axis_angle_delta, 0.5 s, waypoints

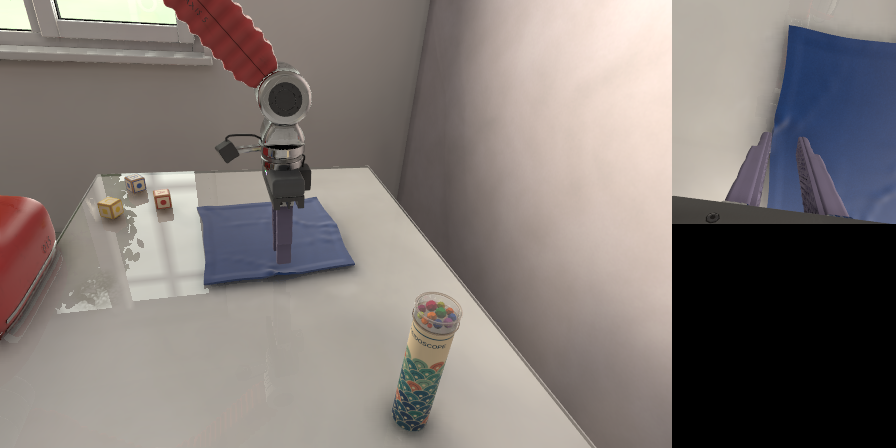R 572 1 48, 0 0 -100, -4 100 0, 30. Camera 493 -580 455, 25 82 -51, 97 -25 7

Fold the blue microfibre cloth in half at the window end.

position: 0.1 -1.9 -3.3; rotation: 0.01 0.09 1.00 1.3
